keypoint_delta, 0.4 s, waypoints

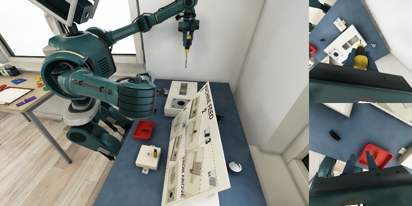R -72 511 555, 0 100 0, 40 0 -92, 32. L 182 256 890, 0 100 1, 90 0 44, 29. Base. Camera 577, -4 62 79, 100 7 0

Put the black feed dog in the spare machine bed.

R527517583477499489523499512 L500499500474501488526501513 B500500500
